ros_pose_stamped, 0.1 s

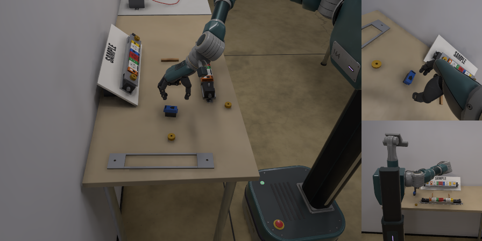R 564 -146 76, 0 0 -100, 98 -22 0, 61, tips 15 9 125, 24 85 125, 6 84 126, -10 41 65, -21 40 59. Base. Camera 670 647 744, -11 -70 -70, -99 14 2
pose: {position: {x: 0.5638, y: -0.1462, z: 0.0758}, orientation: {x: -0.781, y: -0.624, z: 0.002, w: 0.000}}
gripper: {position: 0.0605}
thumb: {thumb_x: 0.0149, thumb_y: 0.0088, thumb_z: 0.1246}
index: {index_x: 0.0239, index_y: 0.0845, index_z: 0.1255}
middle: {middle_x: 0.0062, middle_y: 0.0842, middle_z: 0.1256}
ring: {ring_x: -0.0102, ring_y: 0.0407, ring_z: 0.0653}
little: {little_x: -0.0214, little_y: 0.0396, little_z: 0.0590}
base: {forward: 0.0000, left: 0.0000, turn_left: 0.000}

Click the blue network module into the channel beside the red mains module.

pose: {position: {x: 0.5811, y: -0.1297, z: 0.0694}, orientation: {x: -0.785, y: -0.620, z: 0.001, w: -0.001}}
gripper: {position: 0.0606}
thumb: {thumb_x: 0.0151, thumb_y: 0.0085, thumb_z: 0.1244}
index: {index_x: 0.0240, index_y: 0.0845, index_z: 0.1255}
middle: {middle_x: 0.0063, middle_y: 0.0845, middle_z: 0.1256}
ring: {ring_x: -0.0103, ring_y: 0.0408, ring_z: 0.0650}
little: {little_x: -0.0211, little_y: 0.0396, little_z: 0.0590}
base: {forward: 0.0000, left: 0.0001, turn_left: 0.000}
